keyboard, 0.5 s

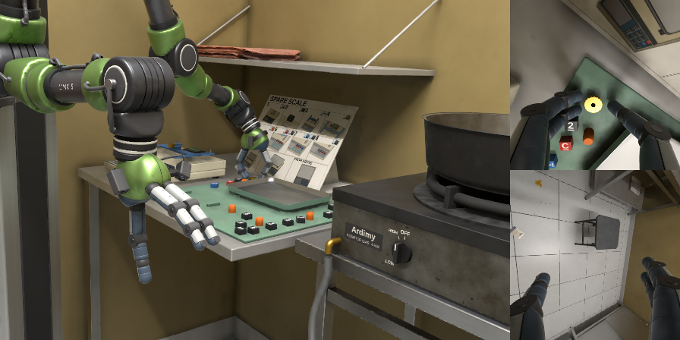R -98 275 691, 44 81 -38, 62 -58 -53, 126, tips 0 -75 146, 12 74 147, -12 74 147. L 14 395 1713, 0 100 0, 93 -1 -36, 35, tips 0 27 146, 12 -26 146, -12 -26 146. Base. Camera 423, 1 21 98, 100 -5 0

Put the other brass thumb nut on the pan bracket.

L> f1 x16 thumb 0 -11 -1 index 0 8 0 middle 0 9 0
